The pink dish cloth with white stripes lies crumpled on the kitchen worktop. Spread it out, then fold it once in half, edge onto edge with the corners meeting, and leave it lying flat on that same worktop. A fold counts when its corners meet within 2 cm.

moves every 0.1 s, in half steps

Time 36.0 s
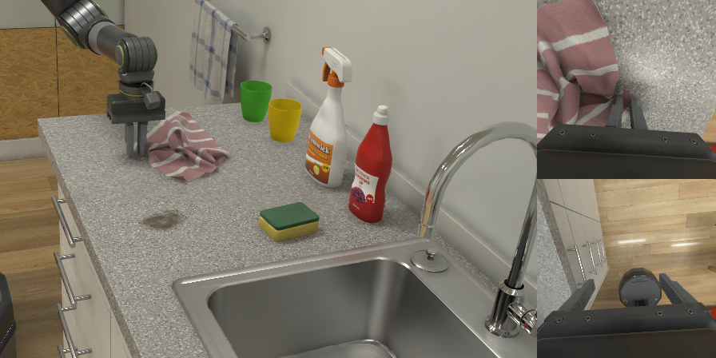C527 R371650566500600500408500460110e309600606 L446681620500600500408500460006e408632683

L500500504500500500495
L498490508500502500500
L493472513500506500500
L486444521500512500500
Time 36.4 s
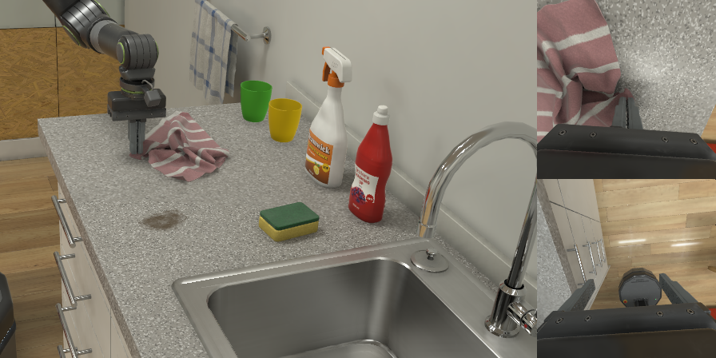C527 R372650566500600500408500460110e309600606 L446679621500600500407500462002e409631685

L480424531498516501500
L471420538496518502500
L460424544494520501500
L451436549491520500500
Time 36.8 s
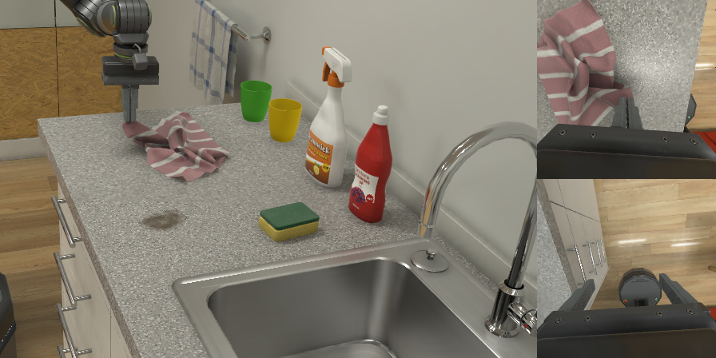C527 R371650566500600500408500460110e309601606 L441663629500600497403499475002e414627697

L441454550491520500500
L432480546494520501500
L427506541496522502500
L425530533498520501500
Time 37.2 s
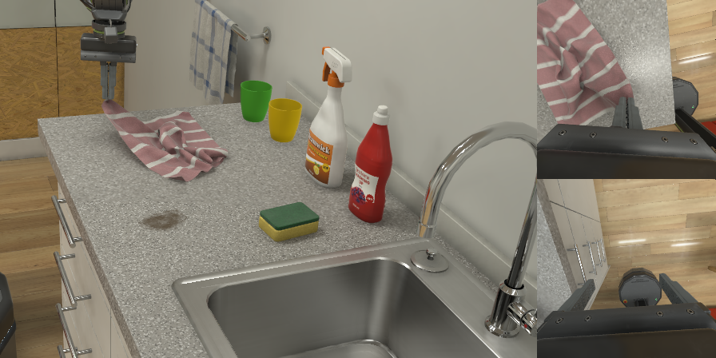C527 R371650566500600500408500460110e309600606 L427659639500600492400499491002e415625712

L429546524502518499500
L440554514504518500500
L448556510509516500500
L455556506508514498500
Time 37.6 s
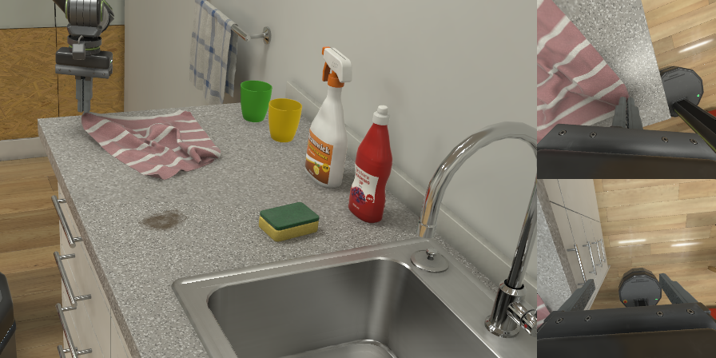C527 R371650566500600500408500460110e309600606 L414670642499600495400499504002e402637714

L461550503508512498500
L470538503506508499500
L480524504504506498522
L490508503
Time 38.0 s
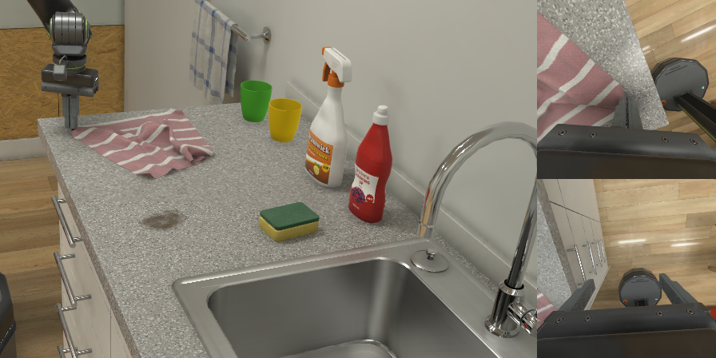C527 R371650566500600500408500460110e309600606 L408679643500600499401500511002e391645711

L496498502500500500530
L498494501
L497490499
L497480499497500499500
